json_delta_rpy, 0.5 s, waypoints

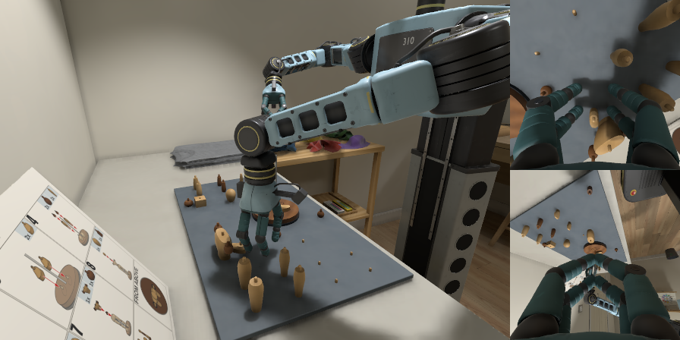R 382 -263 1005, 16 65 -74, -97 24 0, 0, tips 19 -5 129, 19 5 130, -19 5 130, -19 -5 130. L 530 204 835, -2 2 -100, 59 80 0, 34, tips 19 25 131, 19 -25 131, -19 -26 131, -19 26 131. Base. Camera 634 685 1165, -18 -93 -34, -98 19 -2

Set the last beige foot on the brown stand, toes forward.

{"right": {"position": {"x": -0.2, "y": 0.0, "z": 0.1}, "thumb": {"thumb_x": 0.0, "thumb_y": 17.0, "thumb_z": -10.0}, "index": {"index_x": 0.0, "index_y": -25.4, "index_z": -16.5}, "middle": {"middle_x": 0.0, "middle_y": -25.9, "middle_z": -17.4}, "ring": {"ring_x": 0.0, "ring_y": 25.5, "ring_z": -16.5}}, "left": {"position": {"x": 23.0, "y": -31.9, "z": -1.0}, "rotation": {"roll": -0.1, "pitch": 0.0, "yaw": 32.8}, "grip": 0.38, "thumb": {"thumb_x": 0.0, "thumb_y": 3.9, "thumb_z": 0.0}, "index": {"index_x": 0.0, "index_y": -3.9, "index_z": 0.0}, "middle": {"middle_x": 0.0, "middle_y": -2.9, "middle_z": 0.0}, "ring": {"ring_x": 0.0, "ring_y": 3.0, "ring_z": 0.0}}, "base": {"forward": -0.1, "left": 0.0, "turn_left": 0.0}}
